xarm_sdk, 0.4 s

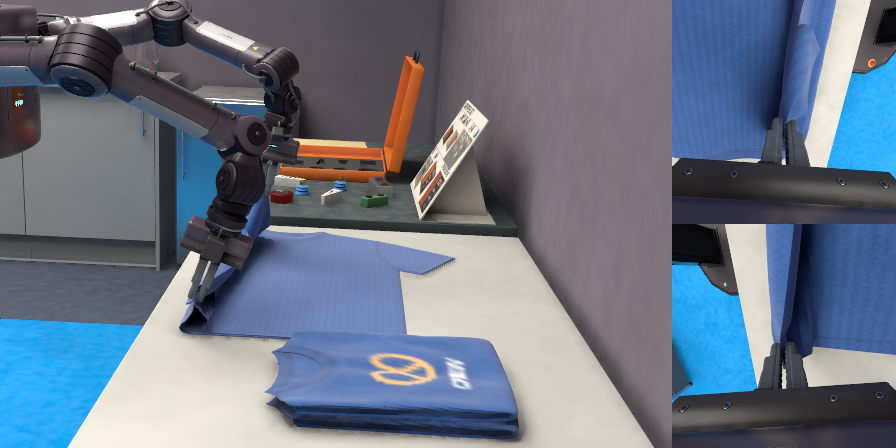R 513 -243 870, -34 -1 -94, 94 1 -34, 4. L 573 259 941, -17 0 -99, -99 -1 17, 4. Base. Camera 769 -1697 1387, -2 97 -26, 100 3 4
right.set_servo_cartesian([512.6, -243.4, 869.7, -160.1, 0.2, 90.6])
right.set_gripper_position(33)
left.set_servo_cartesian([573.1, 258.8, 940.6, 170.3, 0.1, -89.4])
left.set_gripper_position(29)
base.move(0.0, 0.0, 0.0)

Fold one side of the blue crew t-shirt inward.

right.set_servo_cartesian([495.7, -242.8, 869.4, -160.0, 0.2, 90.7])
right.set_gripper_position(47)
left.set_servo_cartesian([557.2, 258.9, 941.2, 170.2, 0.0, -89.4])
left.set_gripper_position(41)
base.move(14.9, 0.0, 0.0)
